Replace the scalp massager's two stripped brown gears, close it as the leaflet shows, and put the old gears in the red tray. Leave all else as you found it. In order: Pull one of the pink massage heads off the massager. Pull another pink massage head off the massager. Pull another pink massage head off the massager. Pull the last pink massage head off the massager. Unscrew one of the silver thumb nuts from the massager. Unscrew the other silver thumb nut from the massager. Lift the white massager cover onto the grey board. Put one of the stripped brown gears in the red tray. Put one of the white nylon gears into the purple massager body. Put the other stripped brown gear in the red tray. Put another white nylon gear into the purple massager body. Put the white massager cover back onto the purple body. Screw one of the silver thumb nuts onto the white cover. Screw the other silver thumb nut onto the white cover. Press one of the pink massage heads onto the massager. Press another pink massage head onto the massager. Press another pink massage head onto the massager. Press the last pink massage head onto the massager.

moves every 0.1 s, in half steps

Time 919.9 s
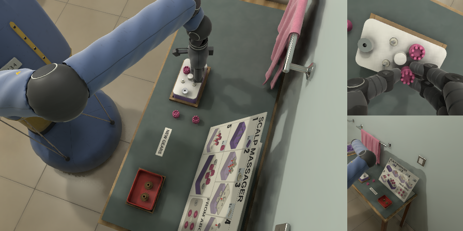C568 R512756397501600499501501600011t500483675i515517677m485516677e435641323

R500506502
R500506502
R498508502i500483493
hold
R500508500
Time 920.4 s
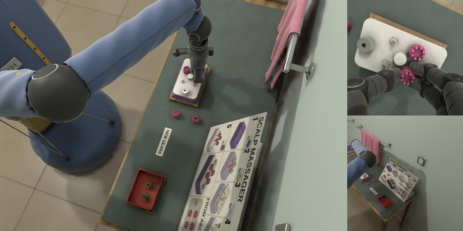C568 R512756397501600499501501600010t500483675i515516676m485516677e435642323

R500508500
R498510502
hold
R500508502
R498508502
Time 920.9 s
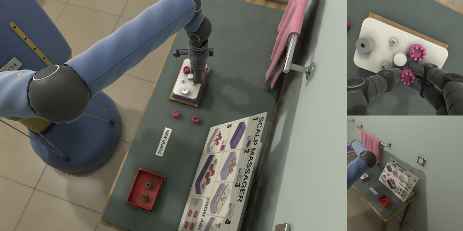C568 R512757397501600500501500600010t500483675i515516676m485516677e436642323

Rt500519491i500485495m500486494
R498504502
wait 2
R498502502
R498500502
R498498502
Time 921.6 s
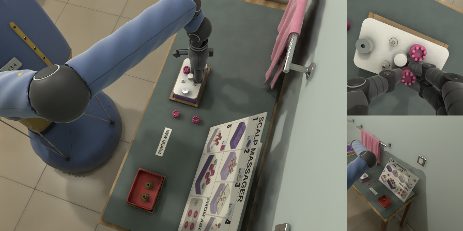C568 R512757397501600499501501600005t500487674i515514676m485513676e436643323

hold
R498496502
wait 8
Rt500509496i500493497m500493497
Rt500500499i500499500m500499500
Rt500499500i500501500m500501500
R498496500t500498500i500503500m500503500
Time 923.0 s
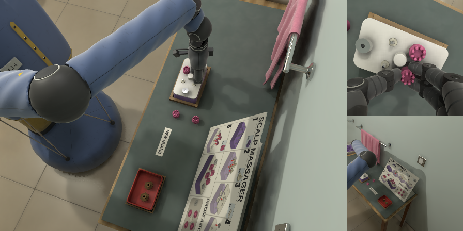C568 R512757397501600499501501600008t500484675i515515677m485515677e436642323

Rt500497500i500504500m500504500
Rt500494500i500506500m500507500
Rt500493501i500508501m500508501
Ri500506501m500508501
Rt500496501i500503501m500503501
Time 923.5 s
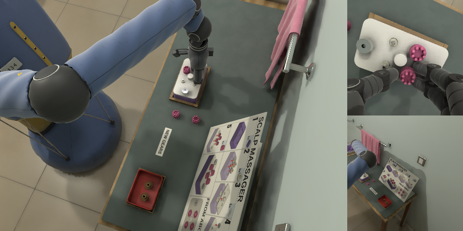C568 R512757397501600499501501600025t500476676i515523677m485524677e436642323

Rt500498501
R500496502i500502501
R500494502
R498488502
R498484500
R498480500
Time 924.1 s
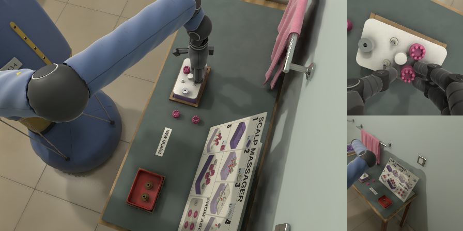C568 R512755397501600499501501600027t500475676i515524678m485524678e435641323

R498478502
R498474502
R498474502
R498480500
R498490500
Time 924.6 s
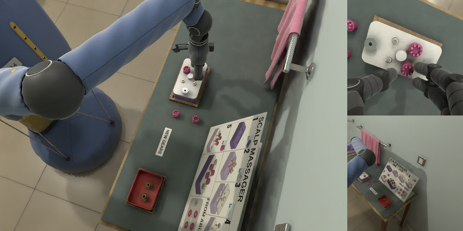C568 R512750397501600499501501600027t500475676i515524678m485524678e434638323

hold
hold
R498496500t500497500i500503500m500503500
R495494497
R492492492i500502500
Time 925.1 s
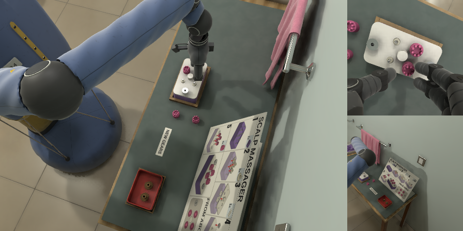C568 R512749396501600499501501600032t500472676i515527678m485526678e433638323

R488494484
R485494477500492500500e489492478
R481496469500482500500
R476496464500472500500
R475498462500466500500
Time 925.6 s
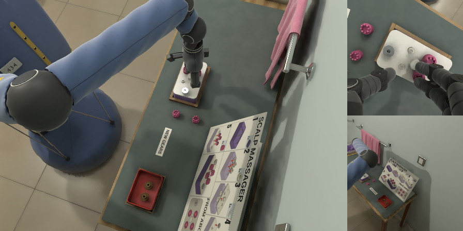C568 R507748389501600500486501599033t500472676i515527678m485527678e430635316

R475498460500464500500
R475498460500464502500e477482470
R475498458500464502500
R473498461500464500500
R475500460500464500500
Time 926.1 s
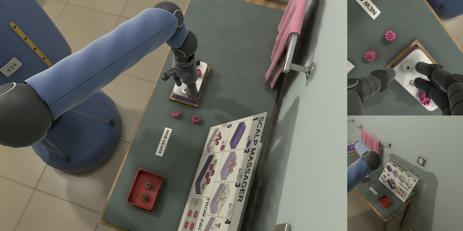C568 R501748379501600500457500590033t500472676i515527678m485527678e423630307

R477500462500464500500
R477500460498464500500
R475500460498464500500
R475504462500464500500
R476512466500466500500e480492476
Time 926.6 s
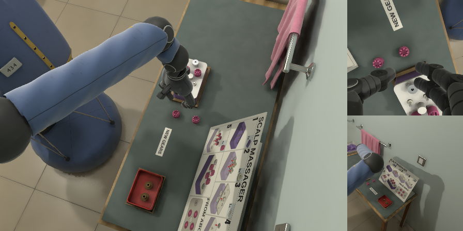C568 R494750367501600500427501568033t500472676i515527678m485527678e416627298

R481526471500474500500
R487536480500482500500
R492538490498490500500
R495534495
R496528501500500500500
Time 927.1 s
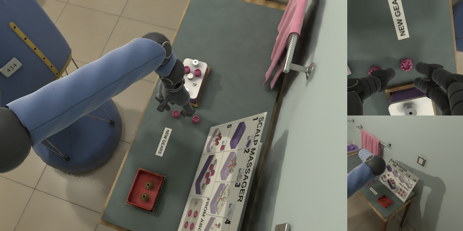C568 R492758363501600500420501559033t500472676i515527678m485527678e415629295

R497522503
R498514502
R500506502
R500502502
hold
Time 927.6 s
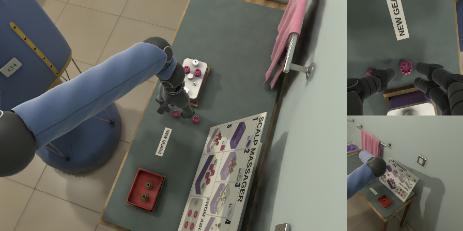C568 R492762363501600500420501560033t500472676i515527678m485527678e417632294

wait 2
R498500502
R498506500
R498510500
R498512500
R498514500
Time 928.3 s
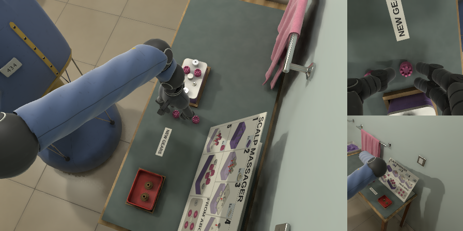C568 R491764362501600500420501560033t500472676i515527678m485527678e417633293

R498516502e507508505
R500512502
R500508502
R498506502
R498506502
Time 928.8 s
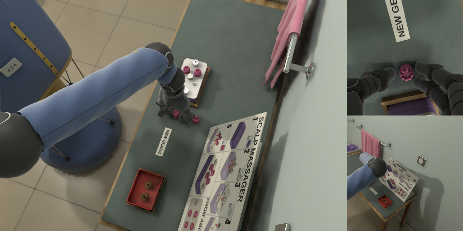C568 R491768362501600500420501560033t500472676i515527678m485527678e418634294

R498504502
hold
hold
hold
Rt500505500i500495500m500495500
hold
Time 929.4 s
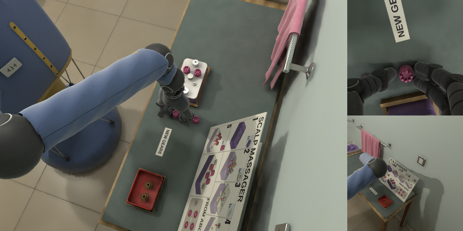C568 R491769362501600500420501560028t500474676i515525678m485525678e418635293

Rt500505500i500495500
Rt500505500i500495500m500495500
Rt500505500i500495500
Rt500505500i500495500m500495500
Rt500501500i500499500m500499500
Rt500504498i500496498m500497499
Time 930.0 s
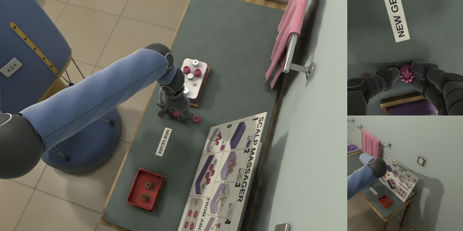C568 R491769362501600500420501560018t500479677i515519679m485520678e418635293

R500500502t500508496i500493497m500494497
Rt500511496i500492497m500492497
Rt500510496
hold
Ri500492497
Rm500492498
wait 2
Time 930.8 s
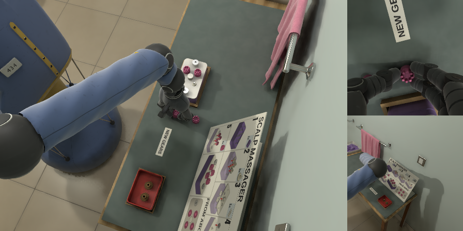C568 R491769362501600500420501560016t500481676i515518678m485519678e419635293

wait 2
R498498502
R498496502
R499494504
R499492504
R498490502
R500486502
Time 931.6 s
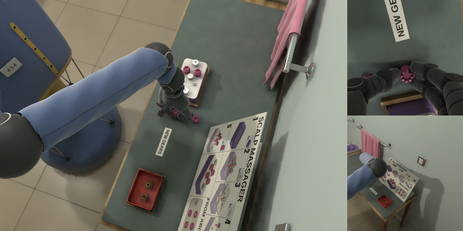C568 R491768362501600500420501560015t500481676i515518678m485519678e418634293

R500478502
R499468504
R497456507
R499446506
R502442510
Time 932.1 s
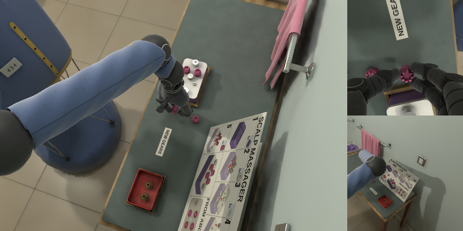C568 R491759363501600500420501560015t500481676i515518678m485519678e415629294

R504446518e492472520
R507462533498498502500
R511478549
R513490559
R513492559
